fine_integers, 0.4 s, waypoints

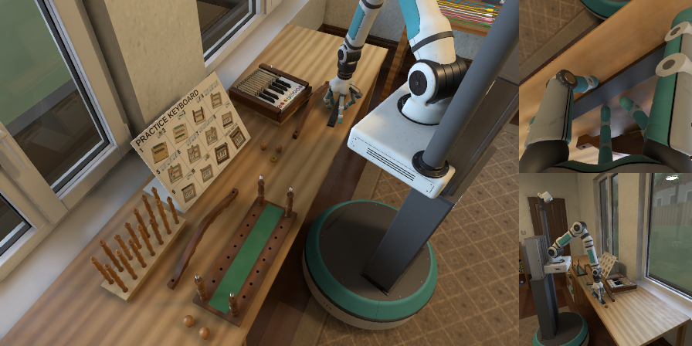R 436 -182 20, 0 0 -100, 93 38 0, 48, tips 0 -32 146, 112 -37 130, 19 26 146, -18 25 146, -112 -37 129. Base. Camera -159 909 1017, 44 -45 -77, -71 -70 0
43647,-18166,1963,17527,26038,56,4756,0,-3174,14641,11178,-3660,13015,1896,2623,14631,-1827,2533,14636,-11234,-3668,12931,0,0,0

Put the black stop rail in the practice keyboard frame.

43720,-18168,1427,17515,26023,58,2205,0,-1888,14349,11293,-3630,12894,1174,1613,14350,-1095,1537,14371,-11199,-3615,12976,4,2,0
